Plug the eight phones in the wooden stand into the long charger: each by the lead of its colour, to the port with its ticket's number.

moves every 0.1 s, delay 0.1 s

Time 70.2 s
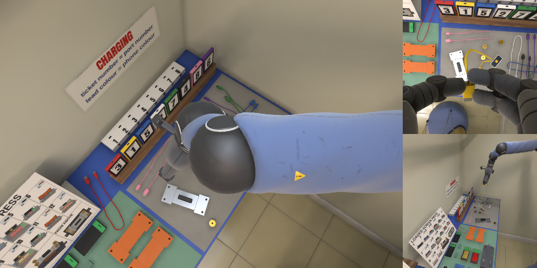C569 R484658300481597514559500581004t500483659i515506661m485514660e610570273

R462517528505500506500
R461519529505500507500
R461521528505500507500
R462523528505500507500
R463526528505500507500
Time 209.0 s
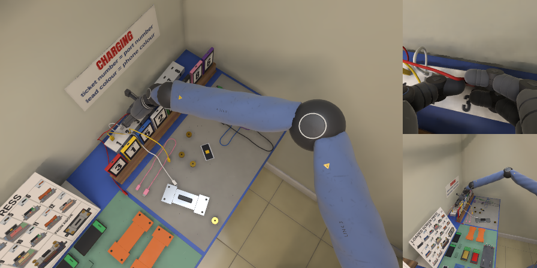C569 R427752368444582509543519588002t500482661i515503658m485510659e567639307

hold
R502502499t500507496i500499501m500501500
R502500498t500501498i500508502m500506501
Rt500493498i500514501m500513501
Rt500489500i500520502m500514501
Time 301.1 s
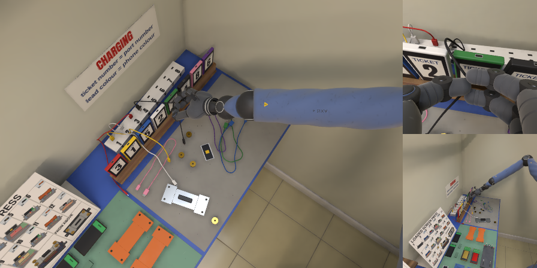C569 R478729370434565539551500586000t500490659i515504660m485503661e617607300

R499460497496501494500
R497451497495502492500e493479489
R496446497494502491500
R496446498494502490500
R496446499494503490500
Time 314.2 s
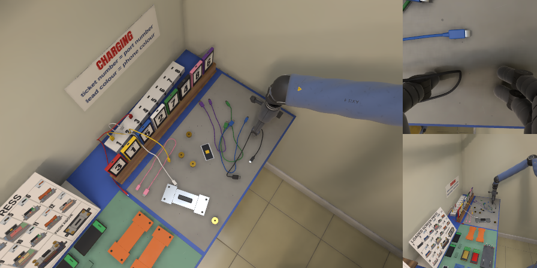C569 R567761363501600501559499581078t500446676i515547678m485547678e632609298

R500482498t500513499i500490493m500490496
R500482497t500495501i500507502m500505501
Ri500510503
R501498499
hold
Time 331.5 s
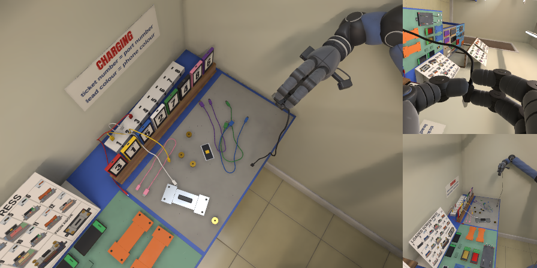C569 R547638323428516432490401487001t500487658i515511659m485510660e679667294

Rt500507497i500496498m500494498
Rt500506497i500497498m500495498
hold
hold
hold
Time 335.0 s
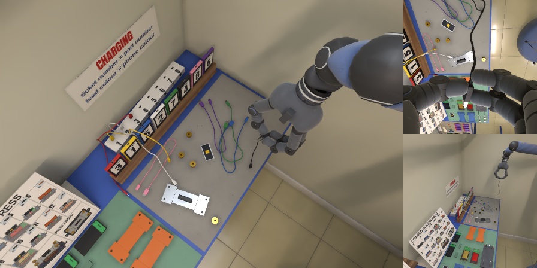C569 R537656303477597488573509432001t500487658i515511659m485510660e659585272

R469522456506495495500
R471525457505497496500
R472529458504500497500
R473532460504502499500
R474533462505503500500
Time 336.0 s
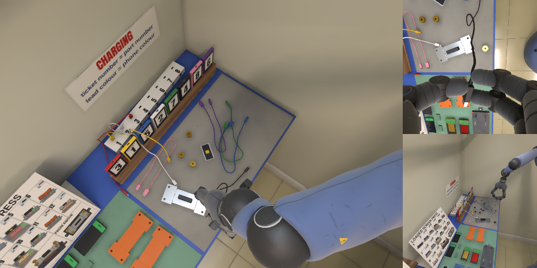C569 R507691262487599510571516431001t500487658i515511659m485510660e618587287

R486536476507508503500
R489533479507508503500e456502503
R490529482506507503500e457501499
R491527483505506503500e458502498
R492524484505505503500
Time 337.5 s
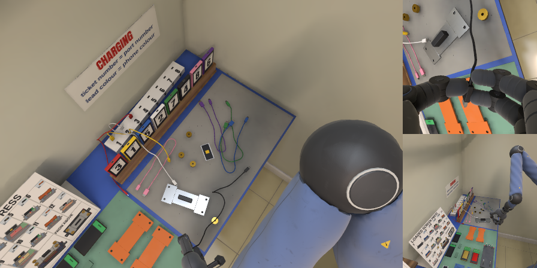C569 R491735240484588545541547422001t500487658i515511659m485510660e541585267

R497522492506506504500e449511470
R497523492506506505500e448511464
R497524492506506505500
R497526492506506505500
R496523493505504504500
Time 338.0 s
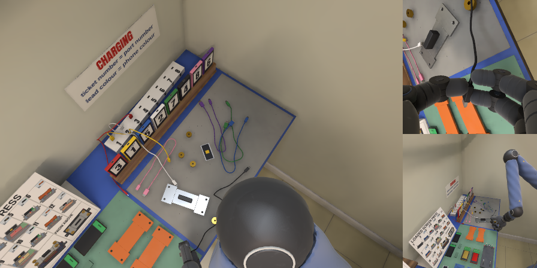C569 R489748236483581557527559424001t500487658i515511659m485510660e511591245

R496519494503503503500
R498514494502502502500e478519489
R498510495e486521500
R499507496500500501500e492519506
R499505497500500501500e495517511
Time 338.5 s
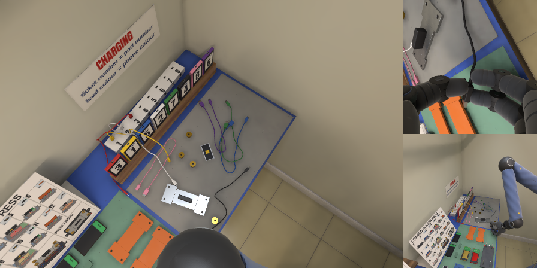C569 R486757234483577562521564426001t500487658i515511659m485510660e499601238

Re498513510
hold
hold
hold
hold
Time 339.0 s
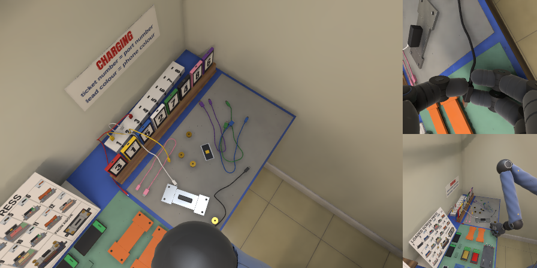C569 R486758233483577562521564426001t500487658i515511659m485510660e499603239

R502499500
R503498500
R503498500
hold
hold
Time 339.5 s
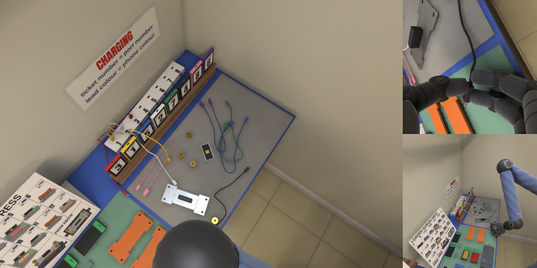C569 R487758234483577562521564426001t500487658i515511659m485510660e499603240

hold
Rt500506496i500497498m500495497
Rt500499499i500503500m500502499
Rt500492500i500510501m500510500
R501498499t500490501i500511502m500511500
Rm500510500
Rt500496500m500505500
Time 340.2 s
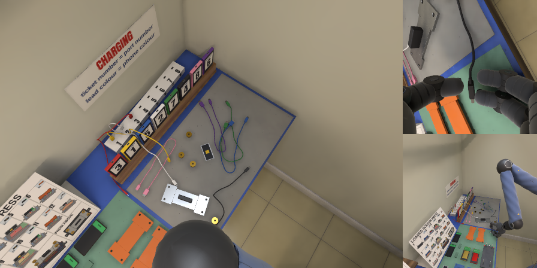C569 R487758234483577562521564426021t500478659i515521660m485521660e499603240

hold
hold
R502497500
hold
R502496498
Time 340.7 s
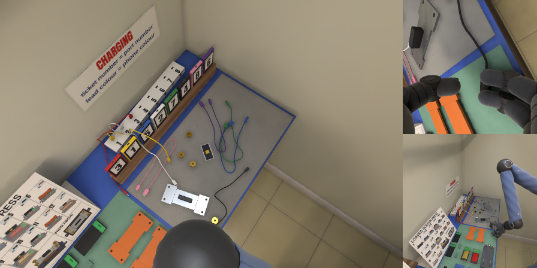C569 R487758234482577562521564426024t500476658i515522660m485523660e500602240

R501496496
R502496495
R502495494
R502493496499500500500
R502491498497500499500
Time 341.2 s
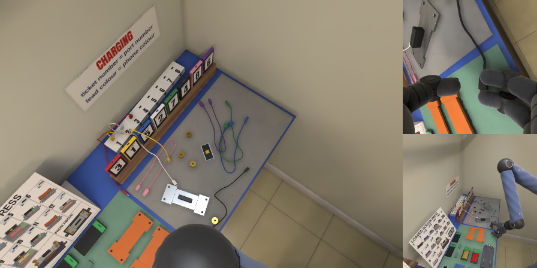C569 R487756232482577561521564426024t500476658i515522660m485523660e500601239

R501488501493500498500
R499485501488499496500
R498485501485498494500
R496490500484496493500
R494494499483494493500
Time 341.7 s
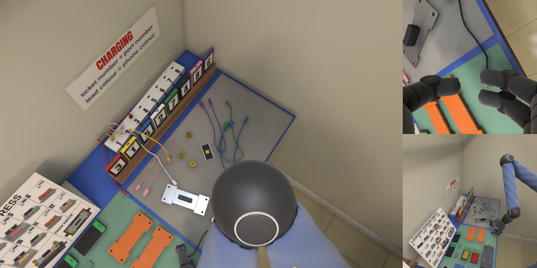C569 R486750232488590542529544415024t500476658i515522660m485523660e526599268

R492497499483493492500
R492498499481492492500e552541557
R492499500480492492500e550548554
R494499500482493494500
R495498499486494496500
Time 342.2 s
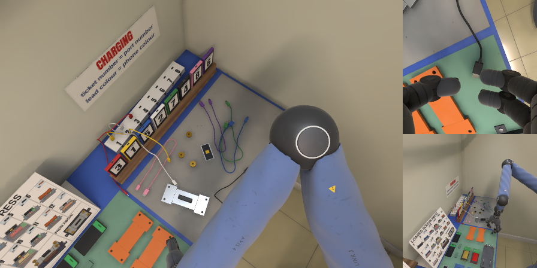C569 R482750231498600508545508411024t500476658i515522660m485523660e551618295

R497498498491496497500
hold
hold
hold
R503502500500501501500t500501500i500499499
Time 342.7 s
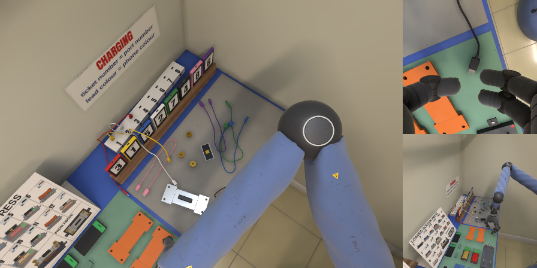C569 R481750231500600500548500412024t500476658i515522660m485523660e555623298

R506507501500502501500t500503499i500498499m500499500
R510514501500504500500t500502500i500498500m500498500
R513518500500506500500i500499500m500499500
R512520500500505500500t500503499i500498499m500498499
R511519501500504500500t500499500i500500501m500500501
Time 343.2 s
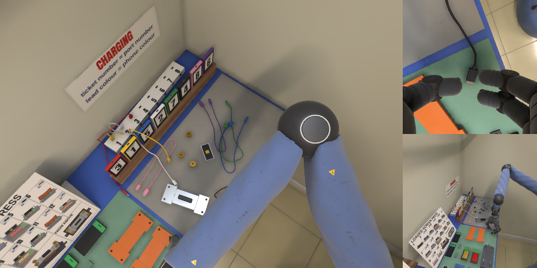C569 R486758231500600500542500409019t500479658i515520660m485521660e557630301

R507516501t500499500i500500501m500499500
R504513500t500499501
R501509499501501500500
R501504499
R501501499
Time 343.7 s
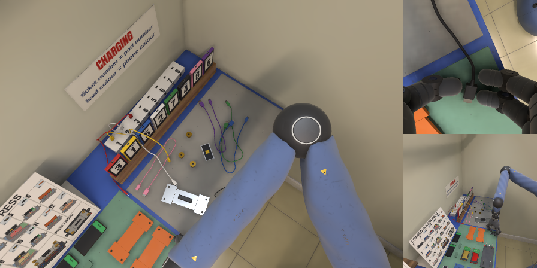C569 R487766232501600500539500408020t500478659i515520661m485521660e555633302

R501499499
hold
Ri500500499
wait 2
Rt500505500i500496500m500495500
R501499499
Ri500496500
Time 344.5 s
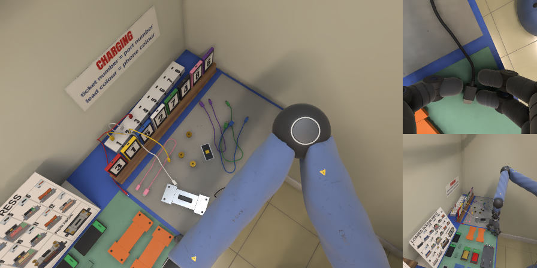C569 R487766232500600500539500408013t500482659i515517660m485517660e555633302

Rt500503500i500496500m500495500
Rt500498500i500496500m500501500
Ri500496501m500501500
Ri500495500
Ri500495500
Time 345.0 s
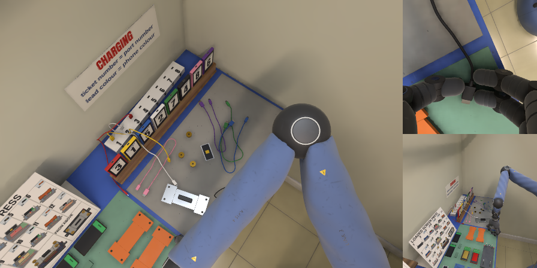C569 R488766232500600500539500408011t500481659i515512660m485517660e555633302

Ri500495500
Ri500495500
Ri500495500
Ri500495500
Rt500502500i500499500m500499500
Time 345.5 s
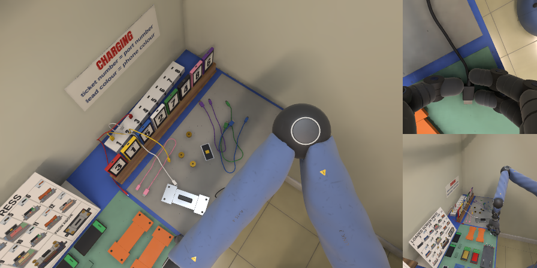C569 R488766232500600500539500408010t500480659i515507661m485517660e555633302

Rt500504498i500498498m500498499
R501498500t500506497i500497497m500496498
R501495499
R501492499
R501490499t500504499
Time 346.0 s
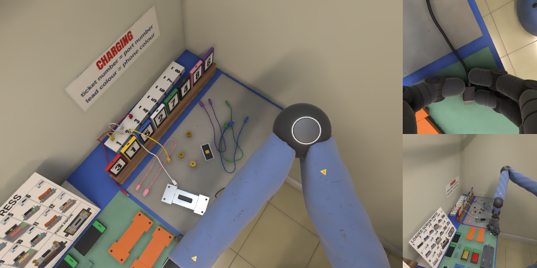C569 R487764232500600500539500408007t500482658i515507660m485517660e556632302

R501488499
R501485499
R501482499i500496498m500497499
R501480499i500497499m500498500
R501483499
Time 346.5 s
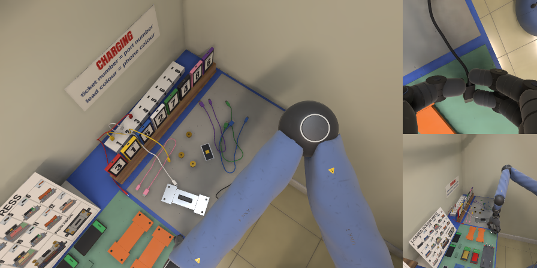C569 R487756232500600500539500408006t500483658i515508661m485515660e559629302

Ri500496498
hold
R501499499m500497499
hold
hold
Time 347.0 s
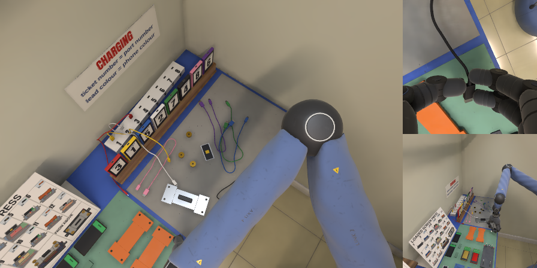C569 R487755232500600500539500408005t500484658i515508661m485515660e559628302

hold
hold
hold
hold
hold
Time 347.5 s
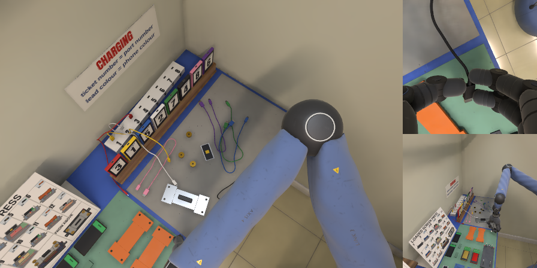C569 R487755232500600500539500408005t500484658i515508661m485515660e559628302

hold
R501502499
R501506499
R501512499
R501516499
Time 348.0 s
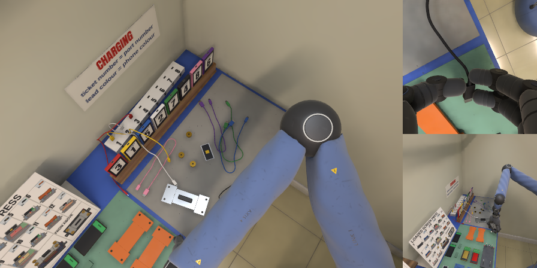C569 R488758232500600500539500408005t500484658i515508661m485515660e558630302

R501517499
R500514499
R500509500t500503499
R501504499
R501501499i500496498
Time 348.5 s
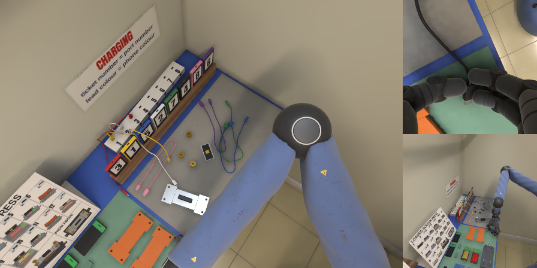C569 R487765232500600500539500408004t500484657i515507660m485515660e555632301

hold
hold
Rt500502500i500498499m500499500
Rt500499500i500504499m500502500
Rt500495501i500511500m500505501
Rt500494502i500513500m500505501
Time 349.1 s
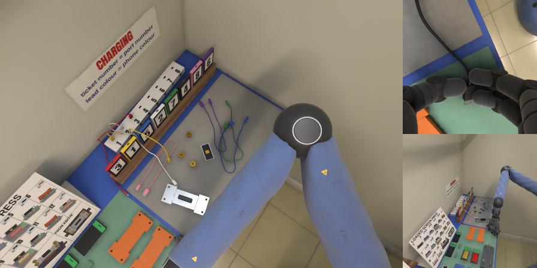C569 R487765232500600500539500408009t500482658i515511660m485516659e555632302

Rm500505500
Rt500498500i500505500m500502500
hold
hold
hold
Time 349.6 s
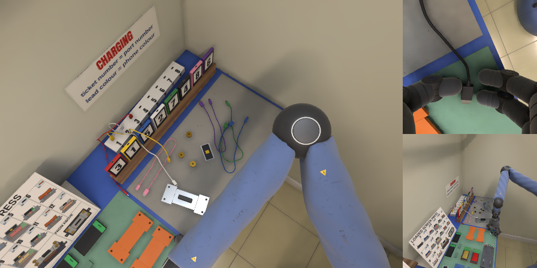C569 R487765232500600500539500408020t500478658i515520660m485520660e555632301

hold
R501498499
R501497499
R501497499
hold
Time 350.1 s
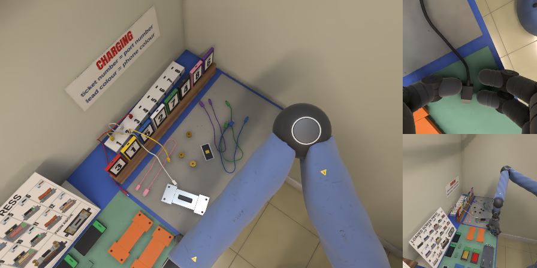C569 R487765232500600500539500408020t500478658i515520660m485520660e555632301

hold
R498498501500495500500
R496498502500491500500
R497500501
R500501499
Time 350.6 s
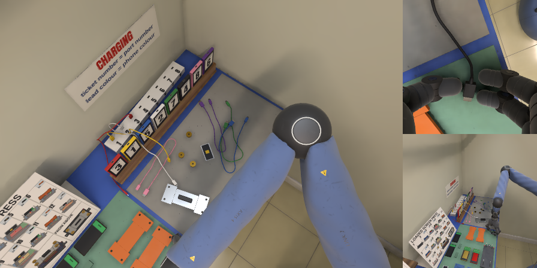C569 R486765233500600500546500411020t500478658i515520660m485520660e554632301

R501501499
R501501499
hold
hold
Rt500505500i500496500m500496500
Rt500506500i500495500m500495500
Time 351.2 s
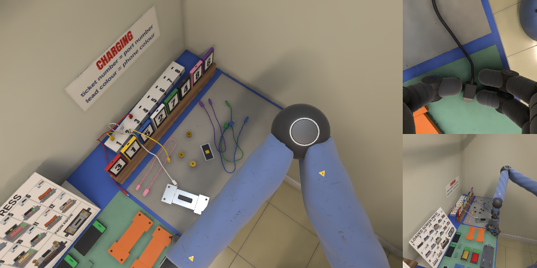C569 R486766232500600500546500411018t500479658i515520660m485520660e554632301

hold
Rt500504500i500495500m500495500
Rt500498500i500495500m500501500
Ri500495500
R502500500t500500499i500499499m500499499
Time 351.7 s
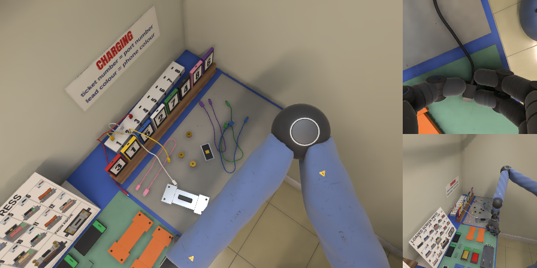C569 R486766232500600500546500411011t500481659i515513660m485517660e554632301

Rt500503499i500499499m500497499
Rt500505498i500498499m500495499
R501499499i500498499
hold
hold
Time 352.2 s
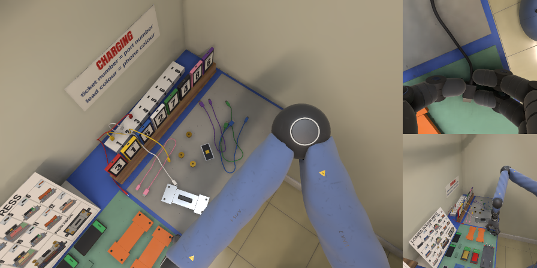C569 R486766232500600500546500411009t500483658i515513660m485516660e554632301

hold
R501496499
R500493499
R500491499
R501489499
R501486499
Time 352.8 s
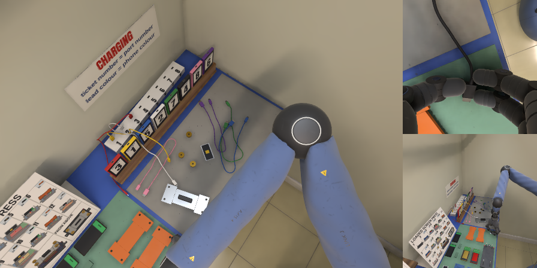C569 R486763232500600500546500411009t500483658i515513660m485516660e555631301

R501483500
R500481500500499500500
R501481499
R501487499500500500500
hold
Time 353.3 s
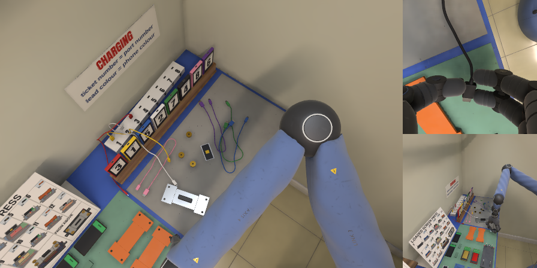C569 R486755232500600500547500412009t500483658i515513660m485516660e559628301

hold
hold
R501502499
R501506499
R501512499
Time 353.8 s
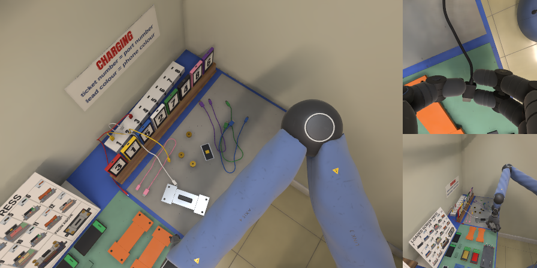C569 R486756233500600500547500411009t500483658i515513660m485516660e558628301

R501516499
R501517499
R501514499
R501508499
R501503499
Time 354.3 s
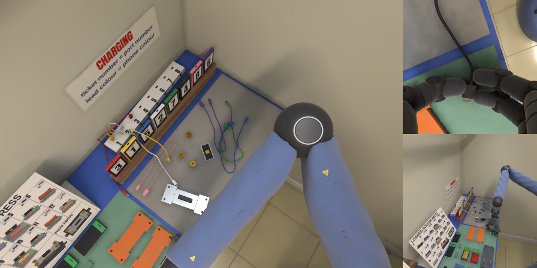C569 R486764233501600500546500411009t500483658i515513660m485516660e555631301

R501500499
hold
hold
Rm500497498
R501499499t500500499i500502500m500500499
Rt500496500i500506500m500503499
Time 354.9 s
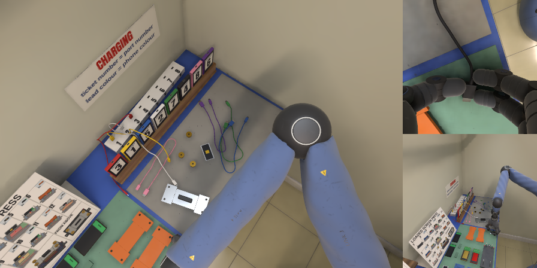C569 R486765232500600500547500411009t500483658i515514660m485516660e555632301

Rt500495501i500507500m500504500
R501498499m500504500
hold
Rm500501500
hold
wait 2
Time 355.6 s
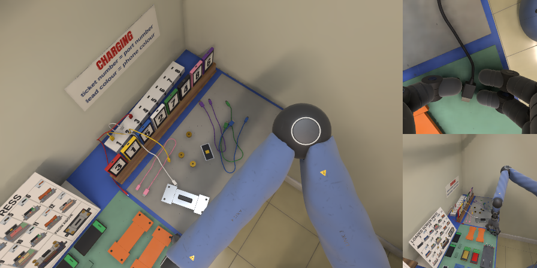C569 R486765232500600500547500411020t500478659i515520660m485520660e555632301

R501498499
R501497499
hold
hold
hold
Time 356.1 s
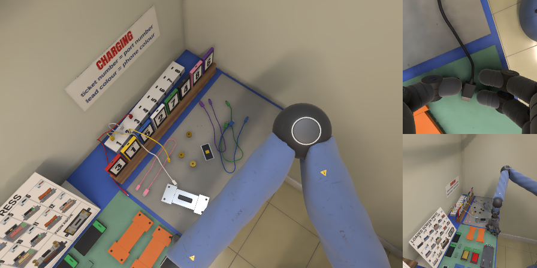C569 R486765232500600500547500411020t500478659i515520660m485520660e555632301

R500498500500505500500
R500499500500510500500
R500501499
R501502499
hold
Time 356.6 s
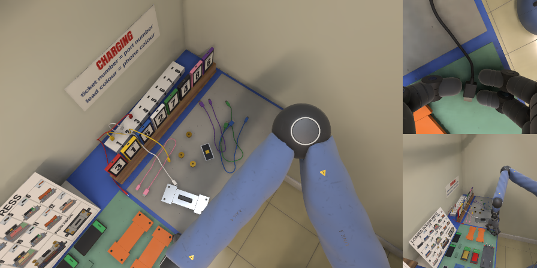C569 R486766233500600500539500408020t500478659i515520660m485520660e554632301

hold
hold
R501500499t500505500i500495500m500495500
hold
R501500499500501500500t500505500i500495500m500495500
Rt500503500i500495500m500495500
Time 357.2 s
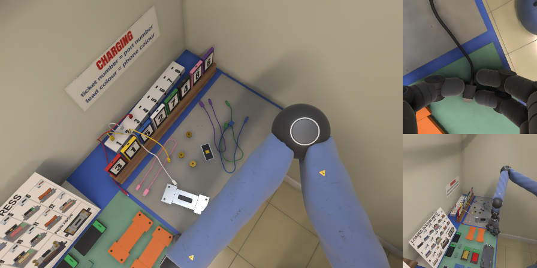C569 R486766232500600500538500408011t500482658i515516660m485517660e554632301

Rt500498500i500495500m500501500
Ri500495500m500501500
Ri500495500
Ri500495500
Ri500495500
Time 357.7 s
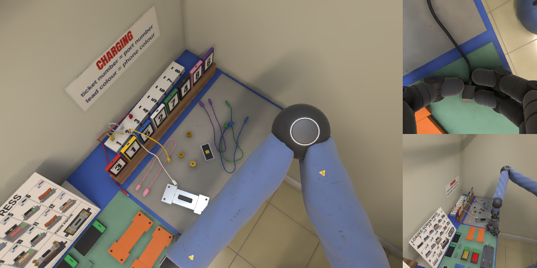C569 R486766232500600500538500407011t500480658i515511660m485517660e554632301

Rt500501500i500499500
Rt500503499i500499499m500498499
Rt500505498i500498498m500496499
Rt500505498
hold
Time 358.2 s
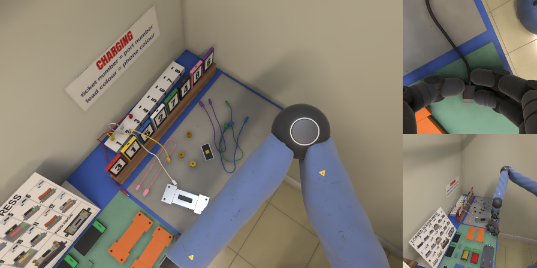C569 R486766232500600500538500407009t500482658i515510660m485516660e554632301

R502498500i500497499m500497499
R501495500t500504499
R501492499
R501489499
R501487499
